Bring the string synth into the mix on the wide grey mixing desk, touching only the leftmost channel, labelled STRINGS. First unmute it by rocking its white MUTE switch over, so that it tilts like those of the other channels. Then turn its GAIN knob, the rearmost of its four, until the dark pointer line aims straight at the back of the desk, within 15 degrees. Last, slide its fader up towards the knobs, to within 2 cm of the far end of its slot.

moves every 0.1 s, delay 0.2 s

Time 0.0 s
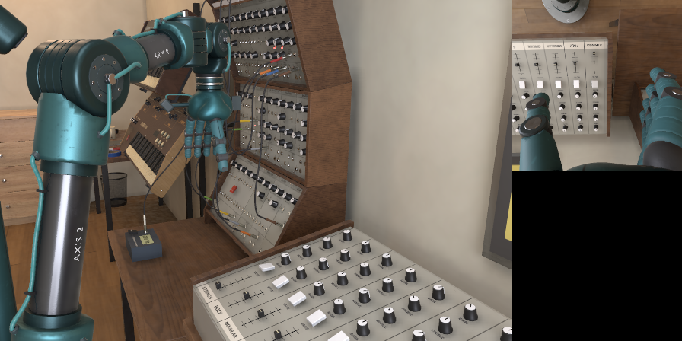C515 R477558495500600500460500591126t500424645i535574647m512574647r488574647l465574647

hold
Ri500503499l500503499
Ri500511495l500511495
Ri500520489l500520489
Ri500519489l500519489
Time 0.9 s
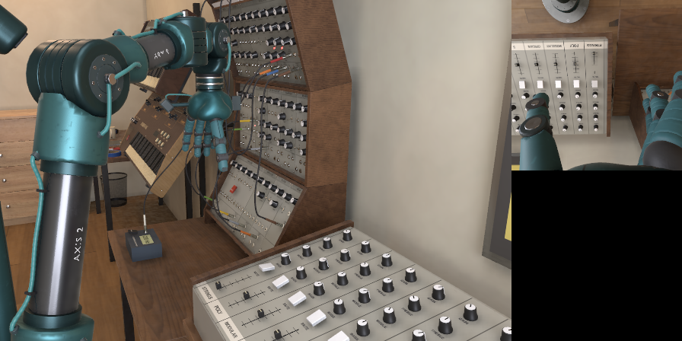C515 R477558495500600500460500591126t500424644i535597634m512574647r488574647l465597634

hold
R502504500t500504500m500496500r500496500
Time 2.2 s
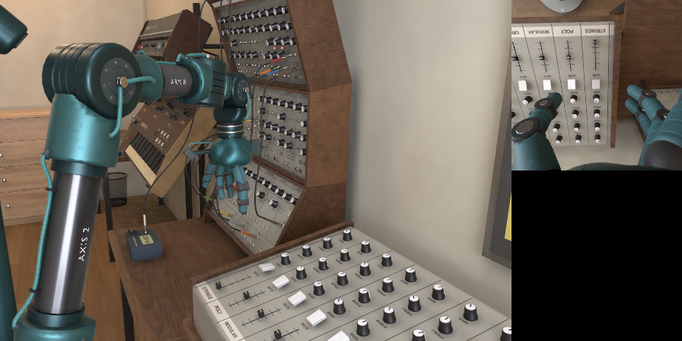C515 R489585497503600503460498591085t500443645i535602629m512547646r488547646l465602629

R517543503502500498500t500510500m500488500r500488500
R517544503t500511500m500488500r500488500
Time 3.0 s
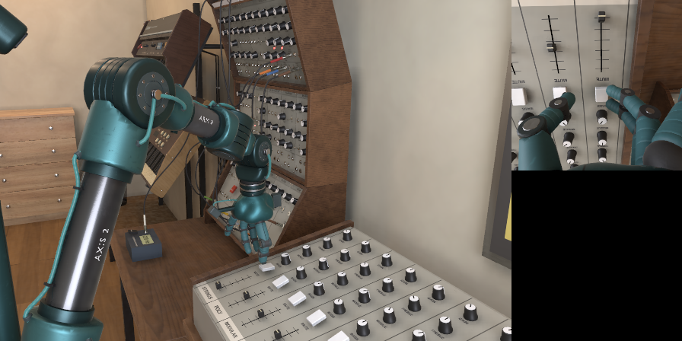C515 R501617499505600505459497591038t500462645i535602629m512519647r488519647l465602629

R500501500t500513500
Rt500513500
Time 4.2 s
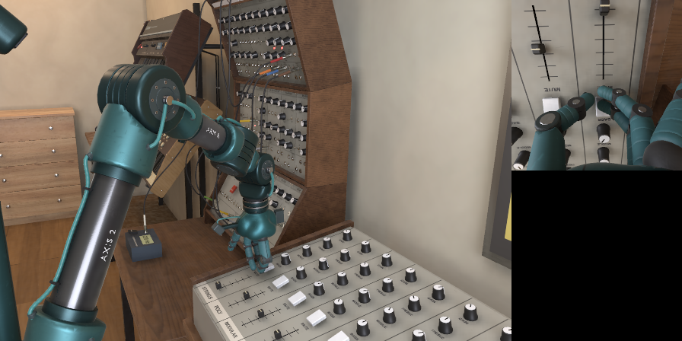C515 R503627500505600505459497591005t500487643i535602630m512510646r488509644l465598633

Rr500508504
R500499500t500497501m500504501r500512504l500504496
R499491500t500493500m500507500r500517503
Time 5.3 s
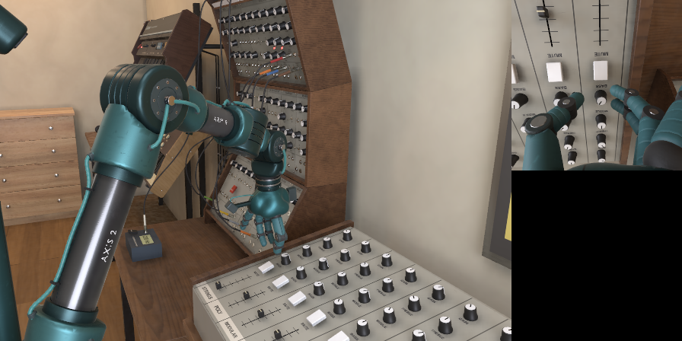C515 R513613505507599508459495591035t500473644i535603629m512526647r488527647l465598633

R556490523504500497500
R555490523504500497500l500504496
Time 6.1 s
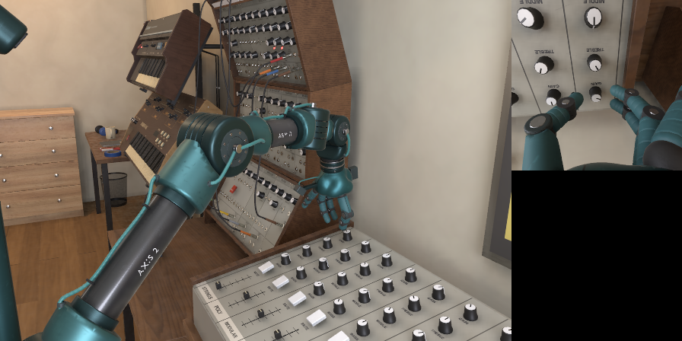C515 R555607526513598516458491590036t500472644i535603629m512526647r488526647l465598633

R505518502
R502510500500500499500l500504496
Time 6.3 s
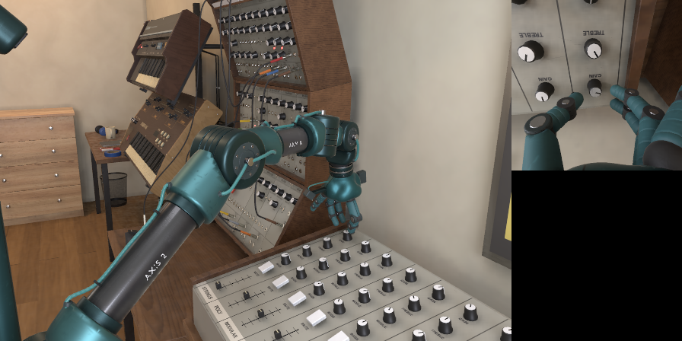C515 R560611528514598517458490590036t500472644i535603629m512526647r488526647l465598633

R500503500
hold
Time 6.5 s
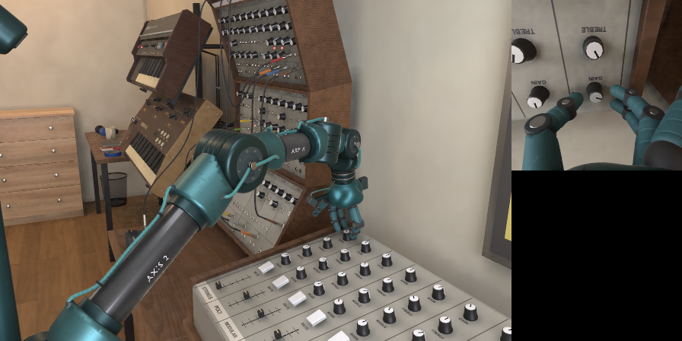C515 R561615529514597518458490590036t500472644i535603629m512526647r488526647l465598633

hold
Rt500502500m500497500r500497500l500505496
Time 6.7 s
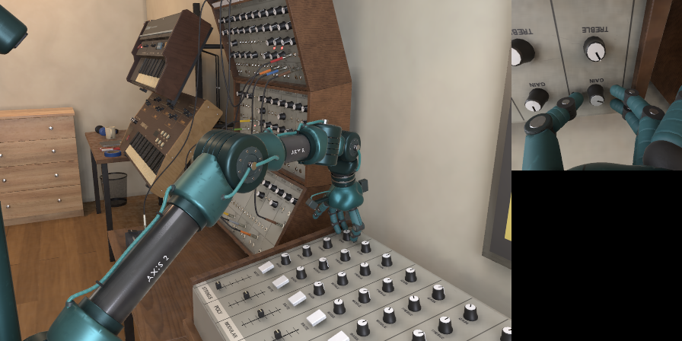C515 R561616529515597518458490590036t500472644i535603629m512526647r488526647l465598633

Rt500506500m500493500r500494500
Rt500509500m500490500r500491500
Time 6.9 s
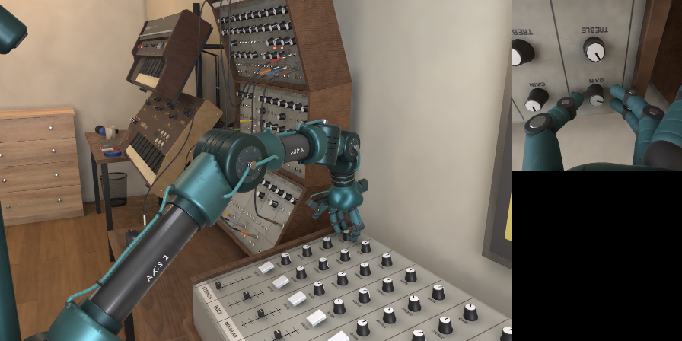C515 R561616529515597518458490590035t500472644i535603629m512525647r488526647l465598633

Rt500511500m500489500r500489500
Rt500510500m500494500r500494500
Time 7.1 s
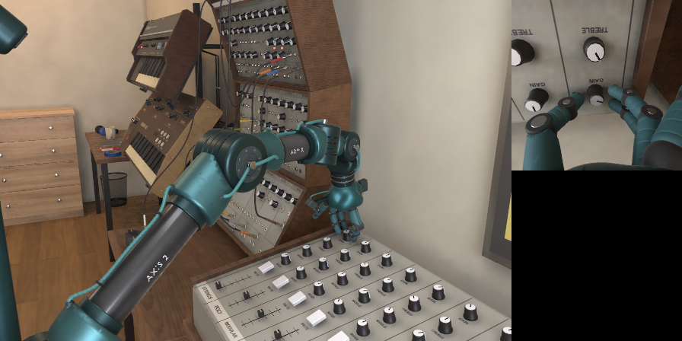C515 R561616529515597518458490590029t500475644i535603629m512521647r488523647l465601631

Rt500505500m500495500r500494500
Rt500502499i500499501m500498499r500498499
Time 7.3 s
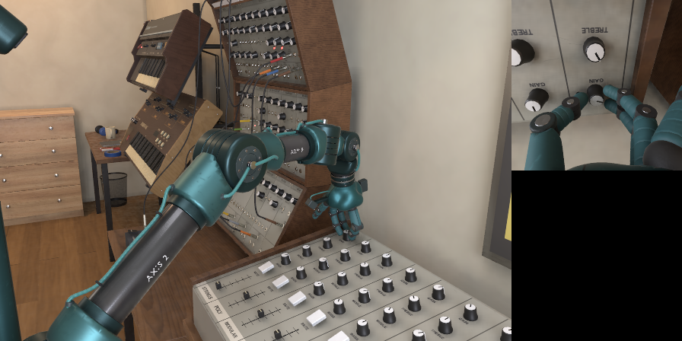C515 R561616529515597518458490590016t500480645i535603629m512514647r488515647l465602630

Rt500508496i500496503m500493496r500495497l500498501
Rt500514494i500494505m500489495r500491496l500495504
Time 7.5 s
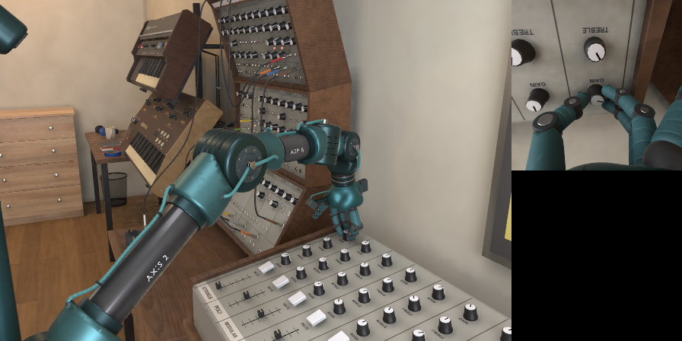C515 R561616529515597518458490590015t500481645i535603629m512514647r488514647l465602630

Rt500515493i500494505m500489495r500491496l500493506
R500499500500501500500t500515494i500494505m500488496r500491497l500494504
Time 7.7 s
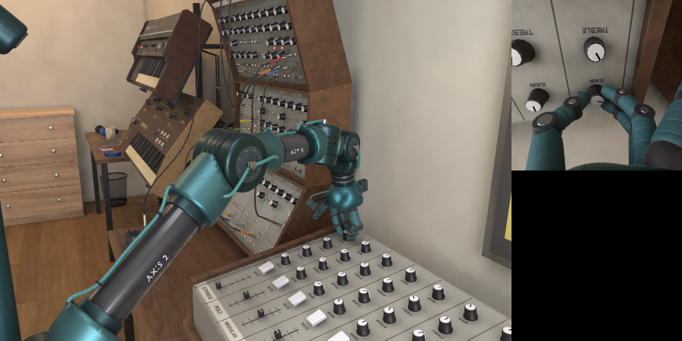C515 R561616529515597518458490590013t500482644i535599632m512513646r488512645l465597634

R500499500501506501500i500494505l500496503
R499499500502513502500i500493505l500497502
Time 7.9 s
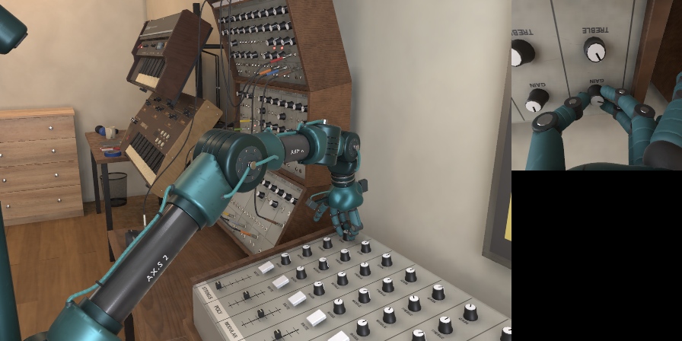C515 R561616529515597517458490590012t500482644i535597634m512513646r488512645l465594637

R499499500504524504500i500494504l500495503
R499499500505532506500l500497502
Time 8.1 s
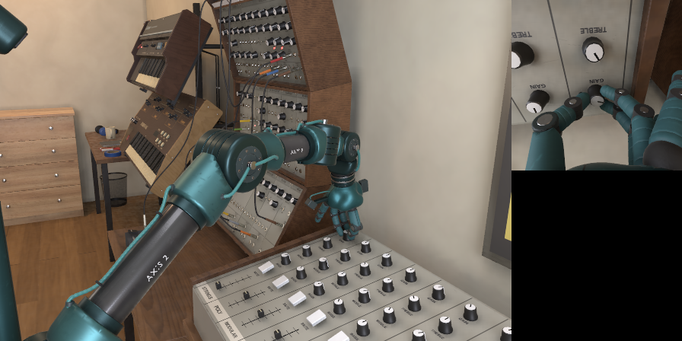C515 R561616529515597517463489592012t500482644i535593637m512513646r488511645l465592638

R500499500506536507500i500496503l500497502
R499499500506537507500i500496502l500497502
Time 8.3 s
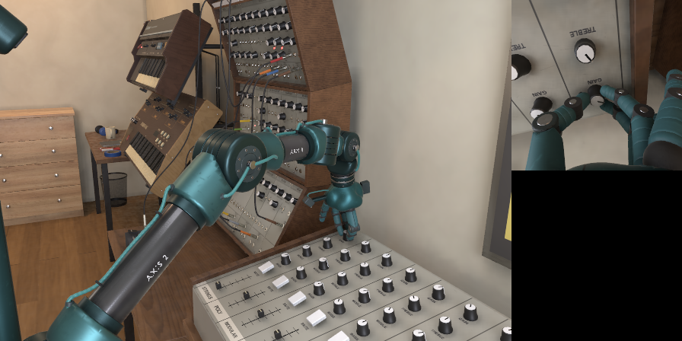C515 R561616529515597517480486597012t500482644i535589640m512512646r488511645l465588640

R499499500506537506500i500497501m500488495l500498501
R499499500506537506500
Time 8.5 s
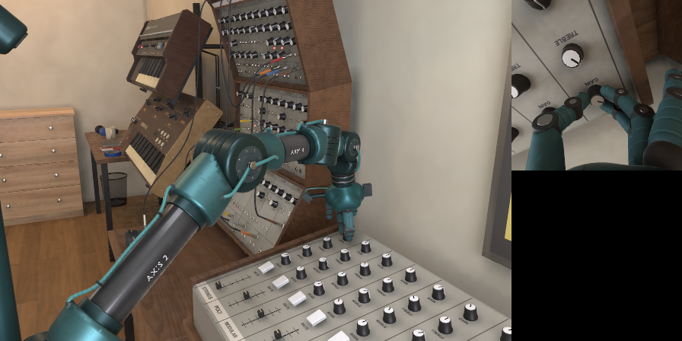C515 R561616529514597518512481597012t500482644i535587641m512512647r488511645l465587641

R499499500506536507500i500497501
R500499500506534506500i500494503l500498501
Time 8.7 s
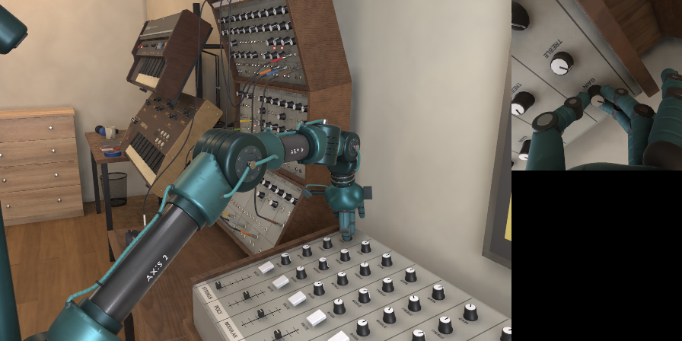C515 R561616529515597518531479593012t500482644i535585642m512513647r488511645l465586642

R500499500504526505500
R499499501503517503500
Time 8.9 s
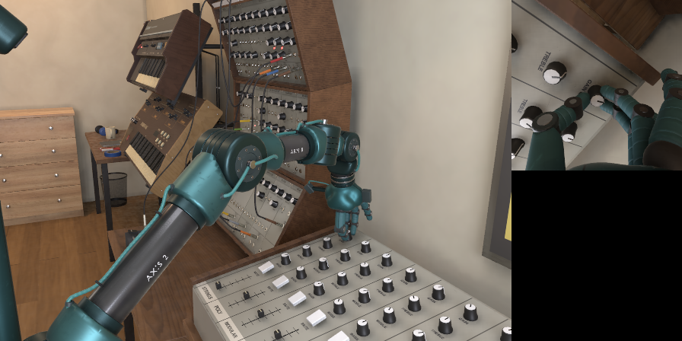C515 R561616529515597518553477582012t500482644i535583642m512513647r488511645l465586642

R500499501501508502500i500497501l500498501
hold
